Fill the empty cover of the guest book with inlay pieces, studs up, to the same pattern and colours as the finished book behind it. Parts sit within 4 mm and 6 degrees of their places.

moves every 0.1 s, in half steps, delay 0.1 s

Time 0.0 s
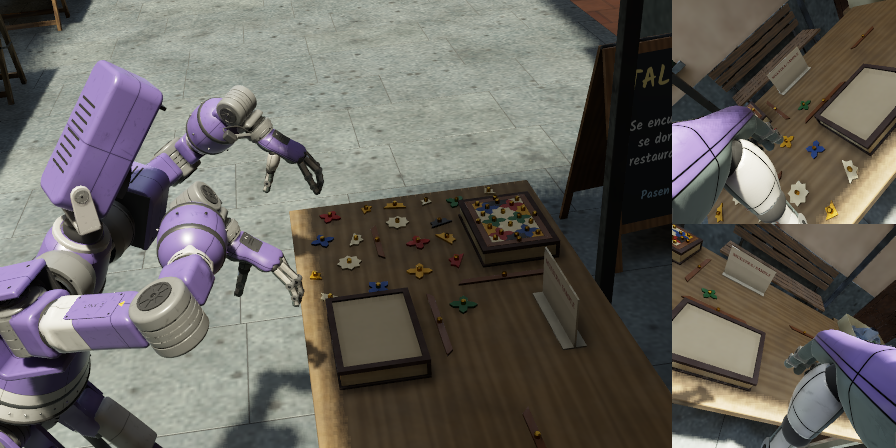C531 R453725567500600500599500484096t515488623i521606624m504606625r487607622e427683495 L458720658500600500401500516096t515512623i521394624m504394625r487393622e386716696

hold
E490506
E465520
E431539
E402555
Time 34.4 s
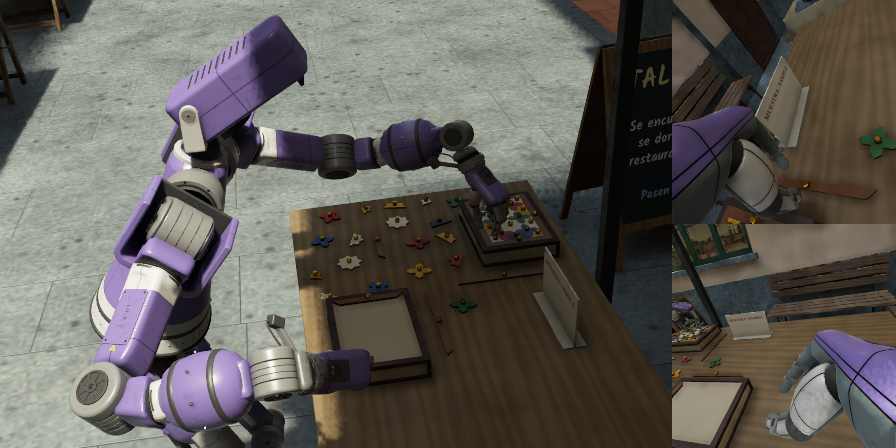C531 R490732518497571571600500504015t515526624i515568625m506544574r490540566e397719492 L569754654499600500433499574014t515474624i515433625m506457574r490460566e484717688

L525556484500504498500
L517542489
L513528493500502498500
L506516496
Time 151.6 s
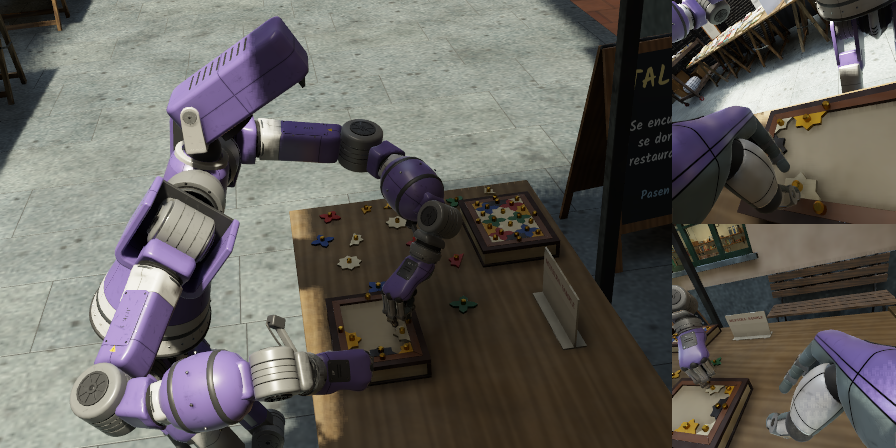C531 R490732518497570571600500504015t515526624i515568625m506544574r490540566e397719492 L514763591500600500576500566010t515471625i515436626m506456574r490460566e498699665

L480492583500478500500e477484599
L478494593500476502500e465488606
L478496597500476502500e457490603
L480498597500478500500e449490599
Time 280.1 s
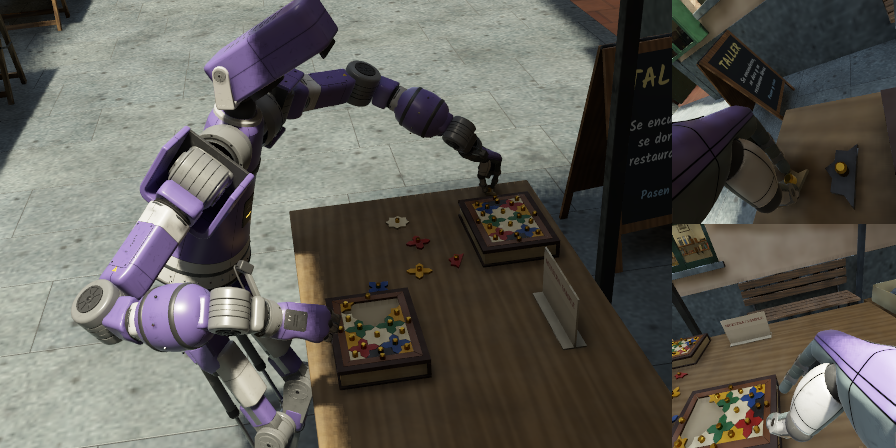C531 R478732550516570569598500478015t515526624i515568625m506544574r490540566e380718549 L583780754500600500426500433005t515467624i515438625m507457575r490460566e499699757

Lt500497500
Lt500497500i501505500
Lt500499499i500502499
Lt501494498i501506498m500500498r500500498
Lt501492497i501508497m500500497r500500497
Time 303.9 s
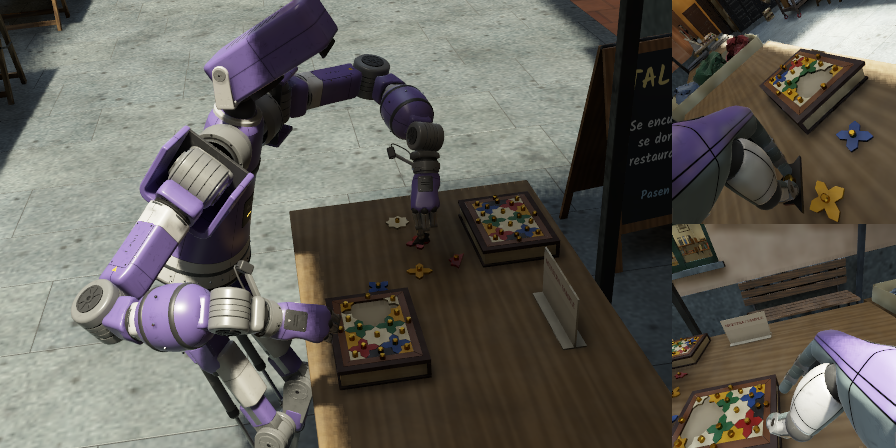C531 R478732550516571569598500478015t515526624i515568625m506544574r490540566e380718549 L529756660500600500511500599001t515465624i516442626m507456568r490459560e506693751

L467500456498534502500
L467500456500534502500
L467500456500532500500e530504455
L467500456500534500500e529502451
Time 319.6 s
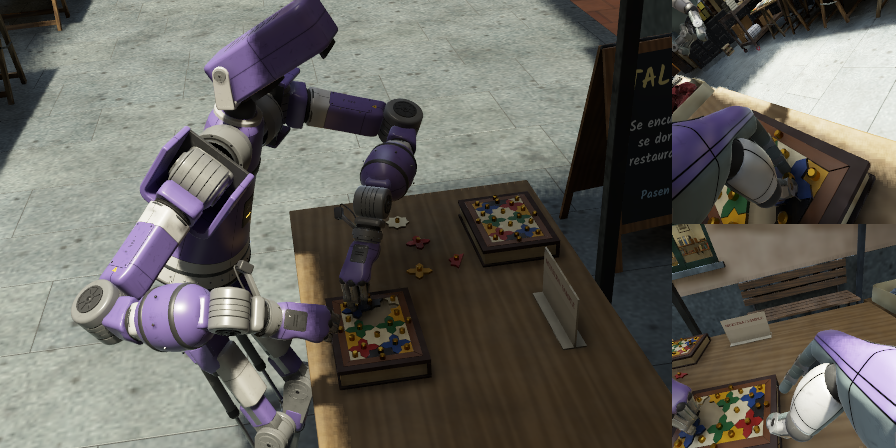C531 R478732550516570569598500478015t515526624i515568625m506544574r490540566e380718549 L491767611500600499536501593000t515463624i516441625m506455563r490457556e522705703

hold
hold
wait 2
L502500498
L502500498498500502500
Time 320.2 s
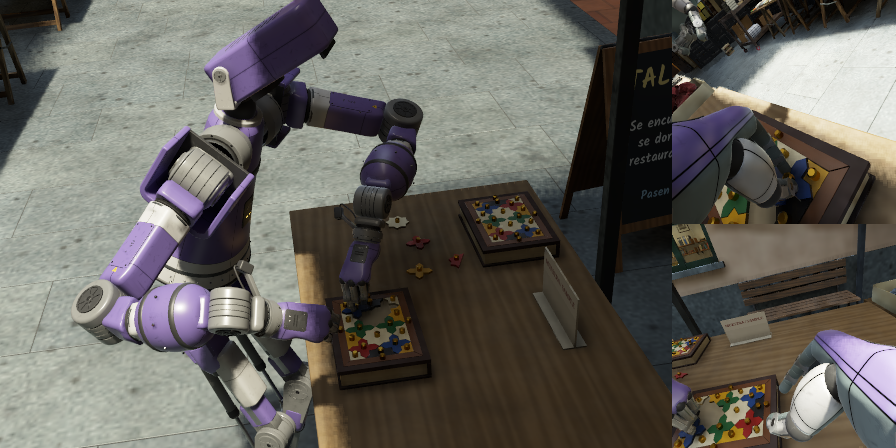C531 R478732550516570569598500478015t515526624i515568625m506544574r490540566e380718549 L491767611500600499535501594000t515463624i516440625m506455563r490457556e523705703

hold
L500502500
hold
L498504500
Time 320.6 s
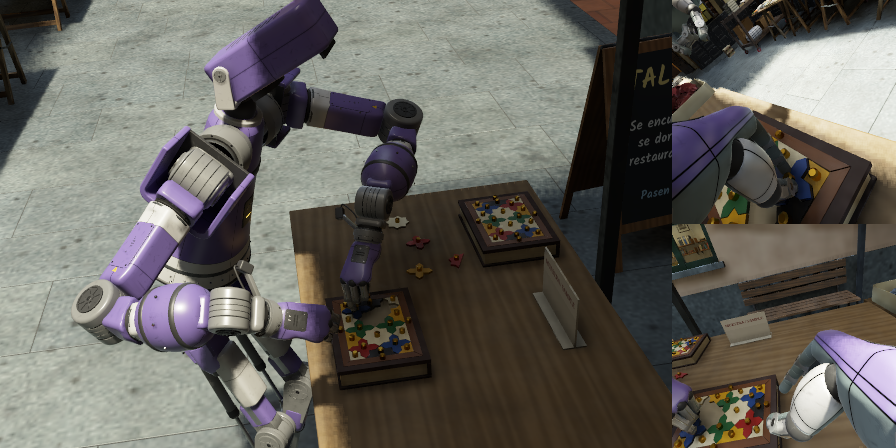C531 R478732550516570569598500478015t515526624i515568625m506544574r490540566e380718549 L491768611499600499535502593000t515463624i516440625m506455563r490457556e522706703

hold
L500504500
hold
hold
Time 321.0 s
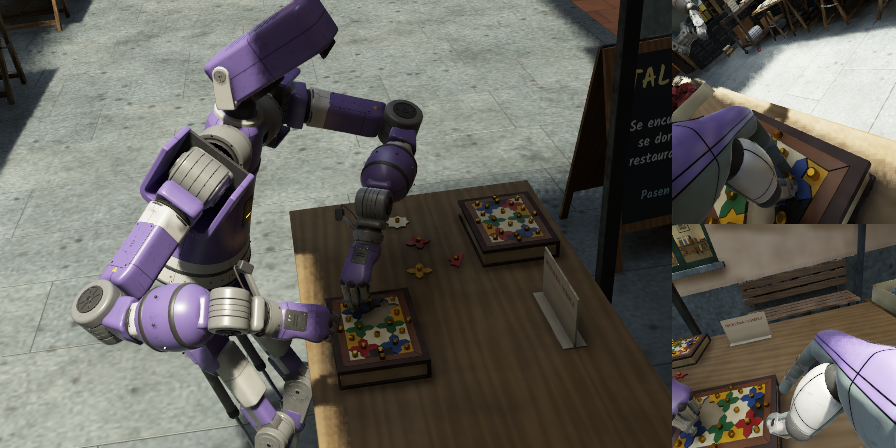C531 R478732550516570569598500478015t515526624i515568625m506544574r490540566e380718549 L491768611499600499535502594000t515463624i516440625m506455563r490457556e522706703

hold
Lt501496499i501505499
Lt500499500i500501500
Lt500501500i500499500
Lt500502500i500498500
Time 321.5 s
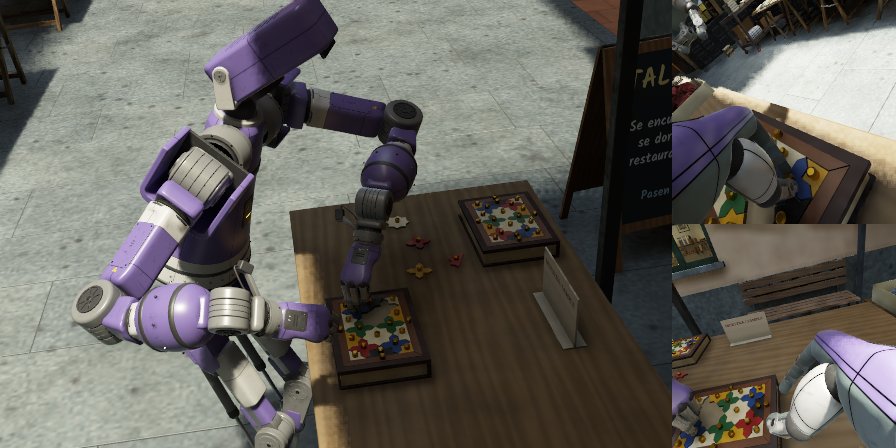C531 R478732550516570569598500478015t515526624i515568625m506544574r490540566e380718549 L491768611499600499535502593001t515463624i516440625m506455563r490457556e522706703

Lt500502500i500498500
hold
Lt500503500m500500502r500501502
Lt500503500m500502504r500501505
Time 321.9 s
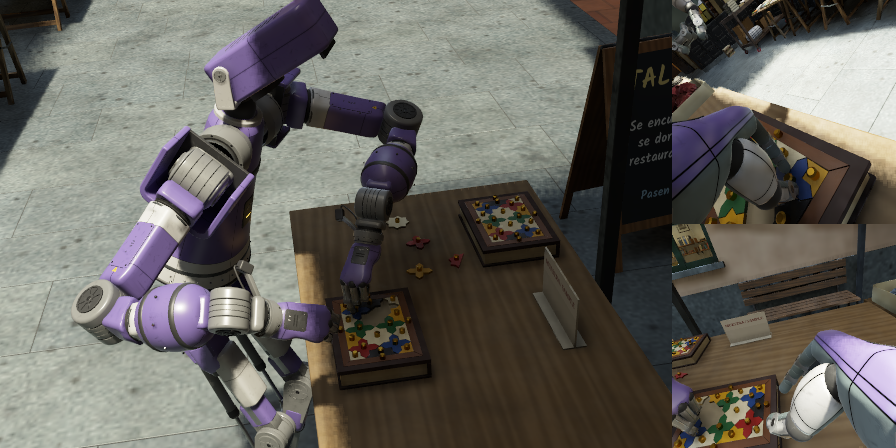C531 R478732550516570569598500478015t515526624i515568625m506544574r490540566e380718549 L491768611499600499535502593005t515466624i516438625m506455563r490457556e522706703

Lm500501508r500503506
Lt500502500m500501504r500502506
Lm500500502r500501505
L500498500m500500502r500500504
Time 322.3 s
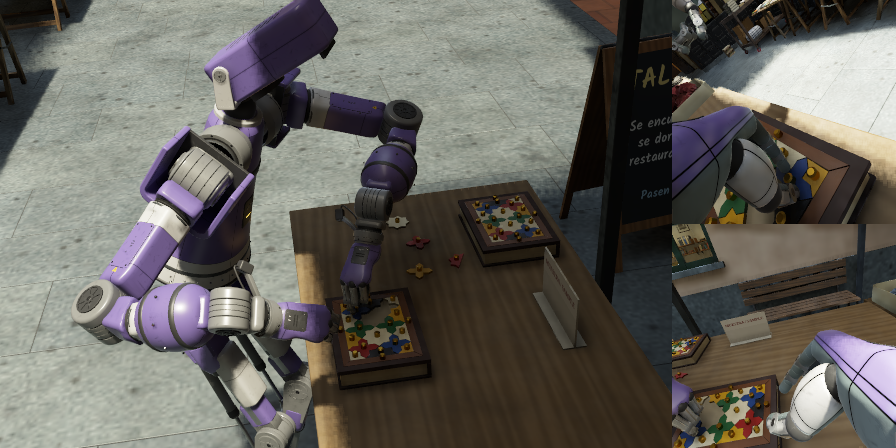C531 R478732550516570569598500478015t515526624i515568625m506544574r490540566e380718549 L491768611499600499535502593007t515469624i516437626m506456569r490460562e522706703

L500494500
L500490500
L500488500m500500502
L500486500m500500502
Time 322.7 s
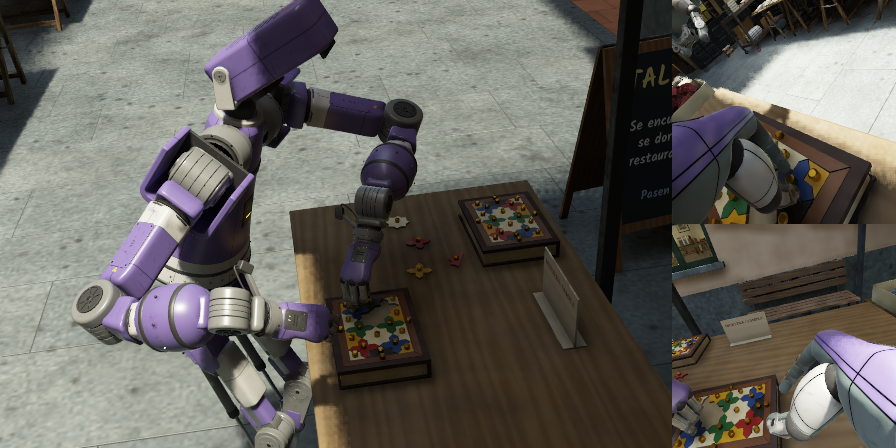C531 R478732550516570569598500478015t515526624i515568625m506544574r490540566e380718549 L491767611499600499536502593007t515469624i516437626m506456571r490460566e522705703

L500484500m500500502
L500482500m500500502
L500486500m500500502
hold
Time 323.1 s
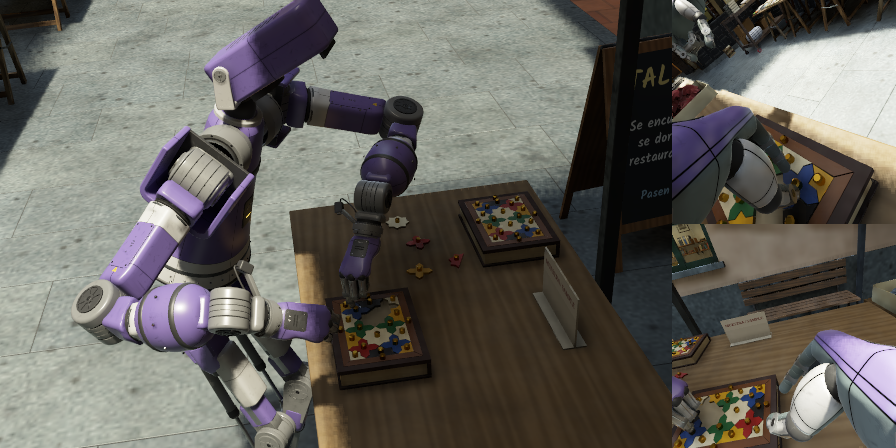C531 R478732550516570569598500478015t515526624i515568625m506544574r490540566e380718549 L491763611499600499535502593007t515469624i516437626m506457573r490460566e523704704

hold
hold
L509494515502494500500t500504500i499496500
L517490533502488500500
L525488554502480498500t500503500
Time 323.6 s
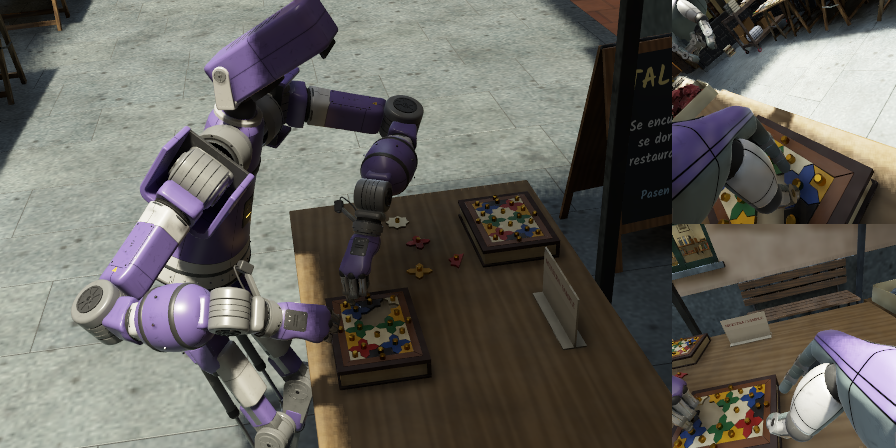C531 R478732550516570569598500478015t515526624i515568625m506544574r490540566e380718549 L491763612499600499534501594008t515470624i516437626m506457574r490460566e523703705

L532490569502476498500i500499500
L539492580502472500500
L540494586500470502500e473484599
L540498588500470500500
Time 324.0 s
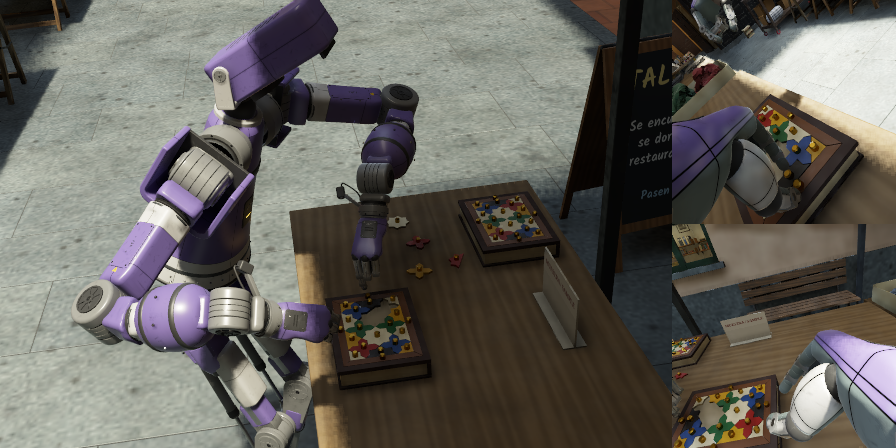C531 R478732550516570569598500478015t515526624i515568625m506544574r490540566e380718549 L498760626500600500518500598013t515473624i515434626m506457574r490460566e521701721

L540498586500470500500
L542500587502470500500
L544500587502470500500
L542502585500470500500
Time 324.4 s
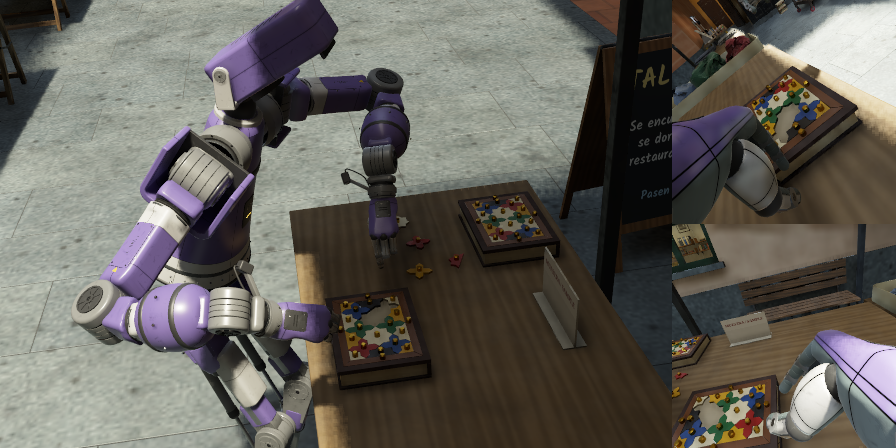C531 R478732550516570569598500478015t515526624i515568625m506544574r490540566e380718549 L507760645500600500495500600013t515473624i515434626m506457574r490460566e511698742

L540502588500470500500
L540500588500470500500
L540500588502470500500
L539506584502470500500
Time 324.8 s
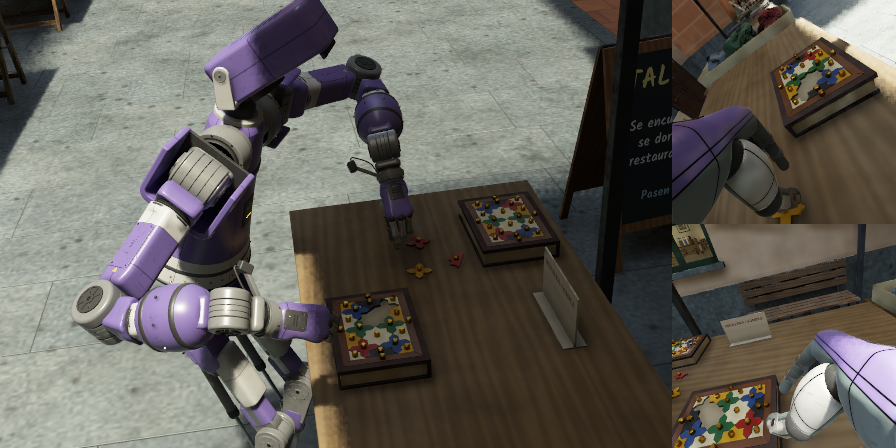C531 R478732550516570569598500478015t515526624i515568625m506544574r490540566e380718549 L516760663500600499473501596013t515473624i515434626m506457574r490460566e498694758

L541512583500468500500
L539522584500470500500
L537530580500472500500
L530536567502476500500
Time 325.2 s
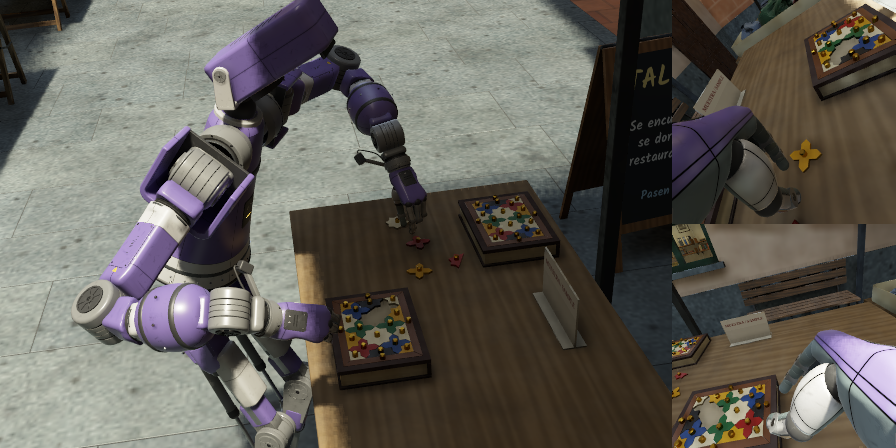C531 R478732550516570569598500478015t515526624i515568625m506544574r490540566e380718549 L524762681500600499452501588013t515473624i515434626m506457574r490460566e485691768

L524536550502482500500
L517532533500488500500
L511526522
L504514511500498500500
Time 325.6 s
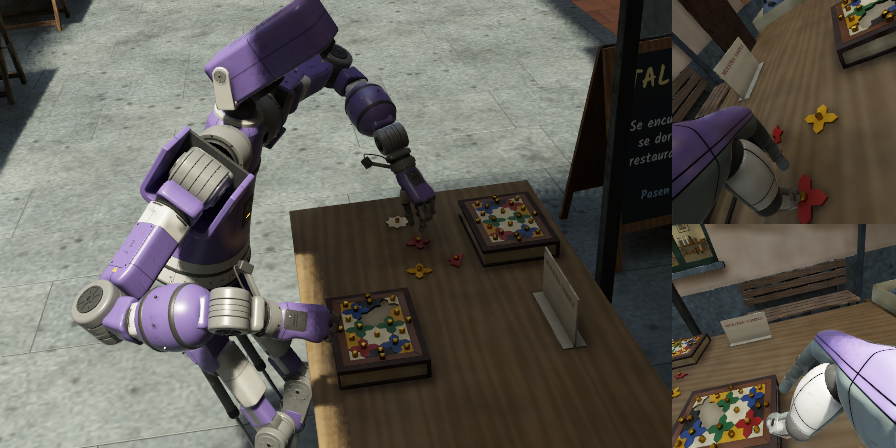C531 R478732550516570569598500478015t515526624i515568625m506544574r490540566e380718549 L529770693500600500440500580013t515473624i515434626m506457574r490460566e480690770

hold
hold
L500506498
L500512498
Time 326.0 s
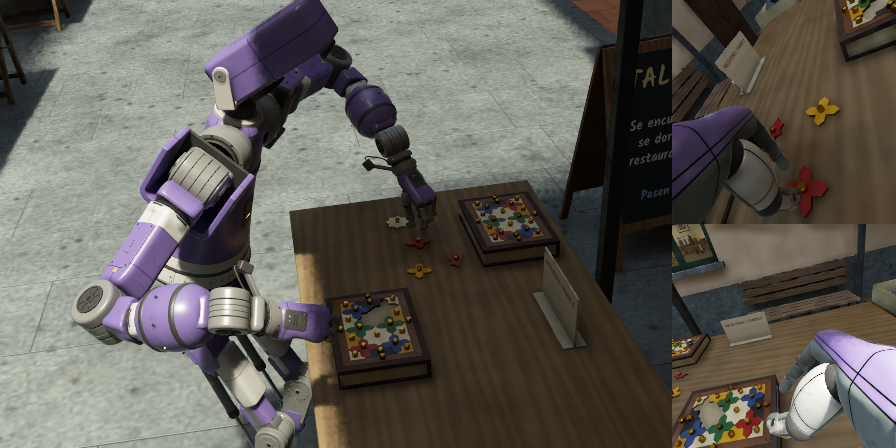C531 R478732550516570569598500478015t515526624i515568625m506544574r490540566e380718549 L530772694500600500440500580013t515473624i515434626m506457574r490460566e480690770

L500520498
L499526496
L500526498
L500524500
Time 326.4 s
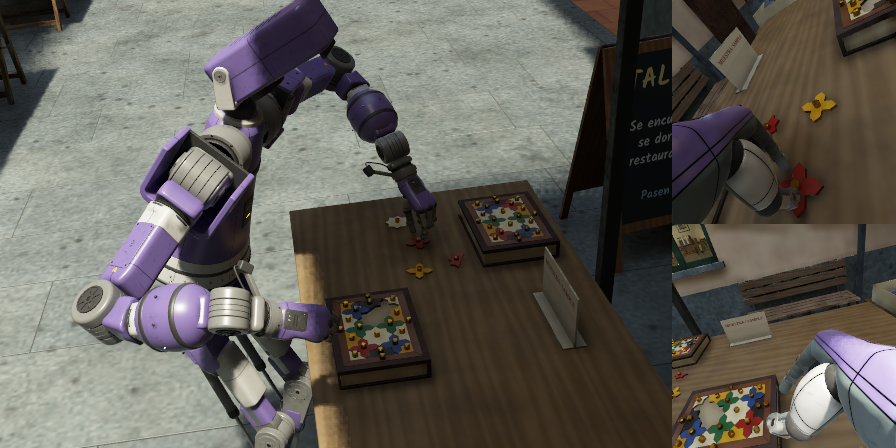C531 R478732550516571569598500478015t515526624i515568625m506544574r490540566e380718549 L530776693500600500440500580013t515473624i515434626m506457574r490460566e482692769

L500518500
L500512500
L502506500
hold
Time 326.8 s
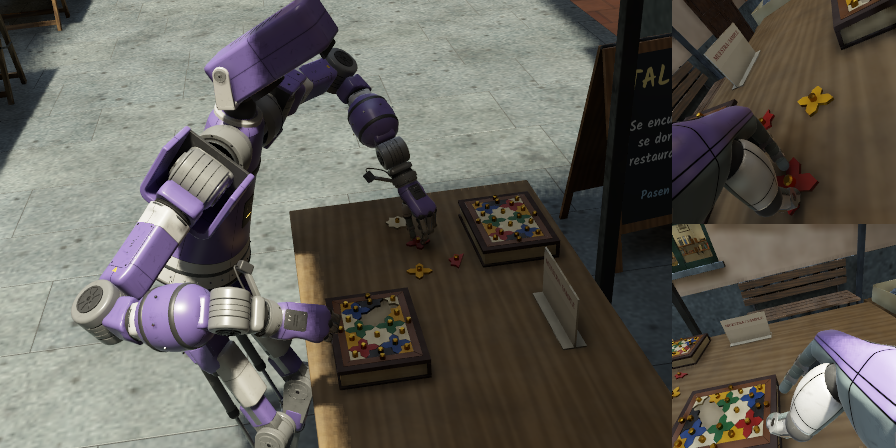C531 R478732550516570569598500478015t515526624i515568625m506544574r490540566e380718549 L530780693500600500440500580012t515473624i515434625m506457574r490460566e483693768

L500502500
Le504494499
Li499498500
hold
L500502502502500500500
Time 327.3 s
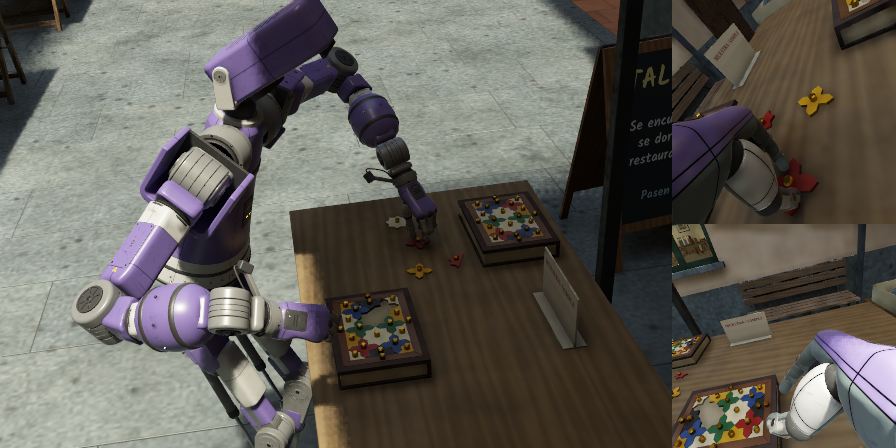C531 R478732550516570569598500478015t515526624i515568625m506544574r490540566e380718549 L530780693500600499440500580012t515473624i515435625m506457574r490460566e484693768

hold
hold
Lt500497500i500501500
L502500502t500495500i500504500
hold
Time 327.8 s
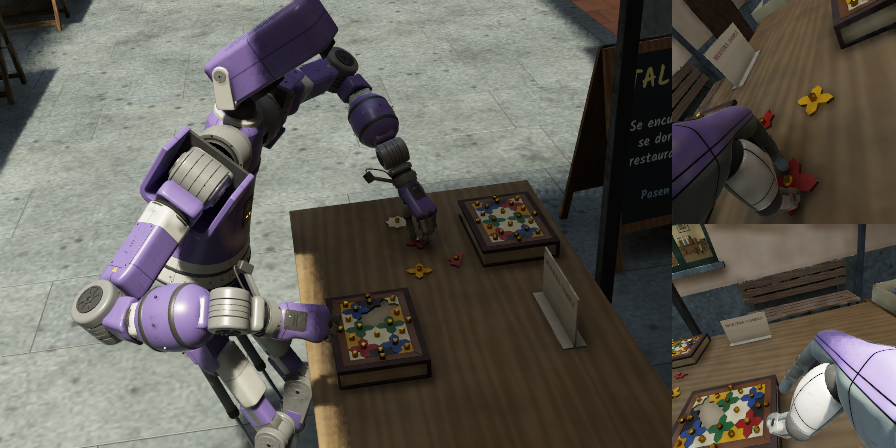C531 R478732550516570569598500478015t515526624i515568625m506544574r490540566e380718549 L530780693500600500440500580012t515472624i515434625m506457574r490460566e484693768

Lt500496500i500504500
Lt500496500i500504500
Lt500501500i501505500
Lt500501500i501505500
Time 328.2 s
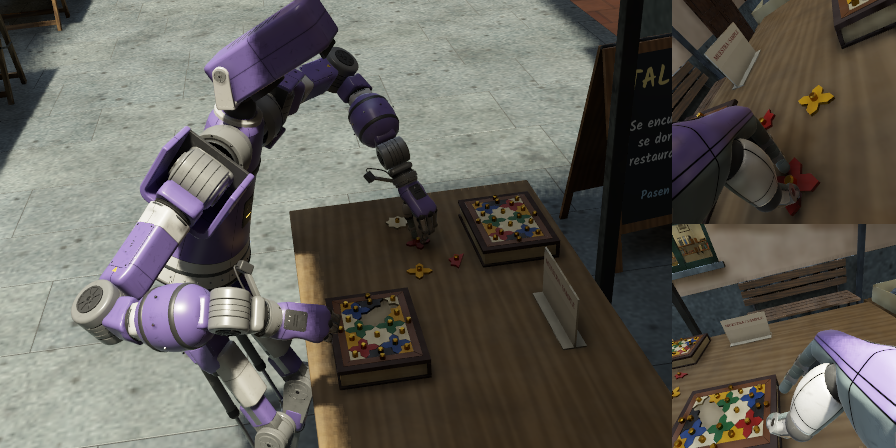C531 R478732550516570569598500478015t515526624i515568625m506544574r490540566e380718549 L530780694500600500440500580006t515468625i515438625m506457574r490460566e484693768

Li501505500
Li500505500
L500500500i500505500
Li500506500
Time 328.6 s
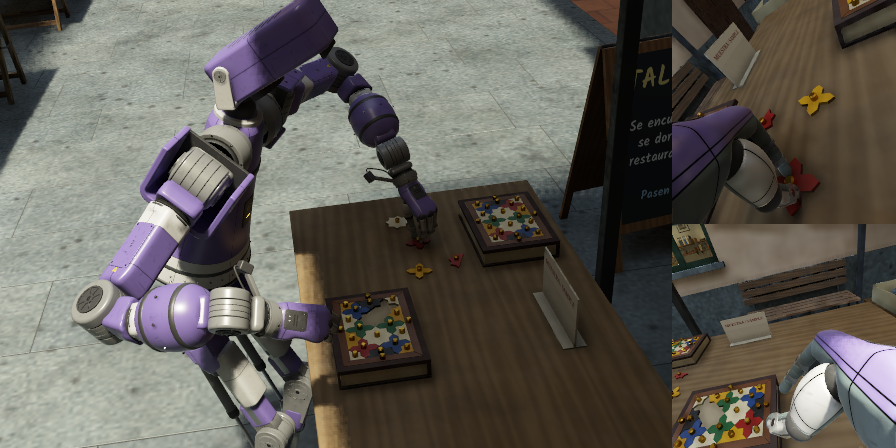C531 R478732550516570569598500478015t515526624i515568625m506544574r490540566e380718549 L530780694500600500440500580004t515469625i516443626m506457574r490460566e484693768

Lt500495499i500504499
Lt501490498i501507497m500500497r500499498
Lt501488497i501507497r500500497
L500500500t501488497i502509497m500500497
